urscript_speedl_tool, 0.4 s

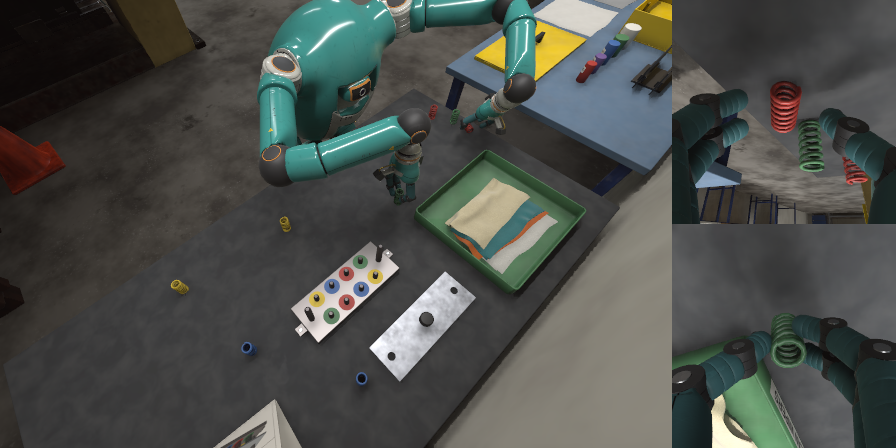R 136 685 503, 0 100 0, -44 0 90, 15, tips 0 -17 145, 12 14 147, -12 17 147. L 423 737 822, -12 88 45, -97 0 -26, 50, tips 0 34 145, 12 -33 147, -12 -34 147. Base. Camera 777, -5 86 52, 100 5 0

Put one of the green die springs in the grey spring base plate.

speedl(in_tool([0.012, 0.013, -0.078, 0.00, -0.01, -0.06]), a=5) # right
rq_move(254) # right
set_thumb([0.000, 0.000, 0.000]) # right
set_index([0.000, 0.000, 0.000]) # right
set_middle([0.000, 0.000, 0.000]) # right
speedl(in_tool([0.000, 0.002, 0.038, 0.00, 0.00, 0.00]), a=5) # left
rq_move(153) # left
set_thumb([0.000, 0.000, 0.000]) # left
set_index([0.000, 0.000, 0.000]) # left
set_middle([0.000, 0.000, 0.000]) # left
set_base([0.000, 0.000, 0.000])
